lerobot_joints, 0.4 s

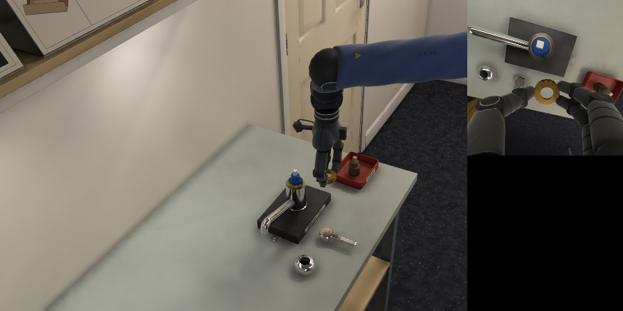R joints 140 35 -133 99 -75 36 -159, 767 -307 1016, 0 0 -100, 53 -85 0, 39, tips 0 -30 176, 15 32 178, -15 32 178. Torso joints 479. Camera -25 416 1896, 70 -39 -60, -56 -82 -10
{"j1.pos": 139.8, "j2.pos": 35.5, "j3.pos": -133.3, "j4.pos": 99.0, "j5.pos": -74.6, "j6.pos": 36.5, "j7.pos": -158.9, "grip.pos": 25, "thumb_x.pos": 0.0, "thumb_y.pos": -29.7, "thumb_z.pos": 176.1, "index_x.pos": 15.2, "index_y.pos": 31.5, "index_z.pos": 177.6, "middle_x.pos": -15.2, "middle_y.pos": 31.5, "middle_z.pos": 177.7, "t1.pos": 479.1}

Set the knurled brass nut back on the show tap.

{"j1.pos": 138.8, "j2.pos": 27.6, "j3.pos": -133.8, "j4.pos": 89.8, "j5.pos": -74.7, "j6.pos": 41.5, "j7.pos": -166.4, "grip.pos": 16, "thumb_x.pos": 0.0, "thumb_y.pos": -7.8, "thumb_z.pos": 168.2, "index_x.pos": 15.2, "index_y.pos": 14.0, "index_z.pos": 172.9, "middle_x.pos": -15.2, "middle_y.pos": 13.4, "middle_z.pos": 172.9, "t1.pos": 478.9}
